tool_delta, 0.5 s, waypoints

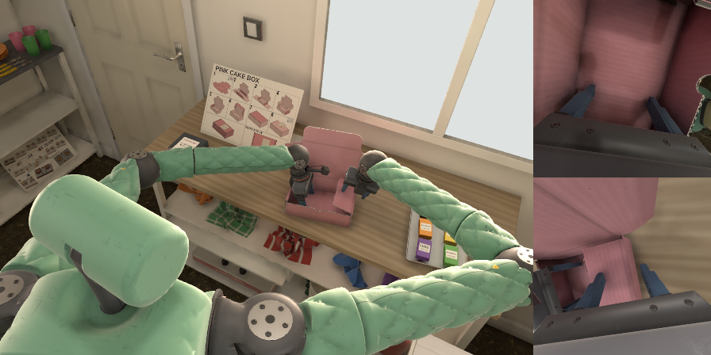R 292 1043 968, -11 94 34, 94 21 -28, 62. L 139 1119 997, 24 97 -7, -28 0 -96, 90. Base. Camera 1136, -1 71 71, 100 1 0

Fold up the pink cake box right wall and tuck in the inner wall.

R488495536472516489492 L498500512500501500501 B500500500
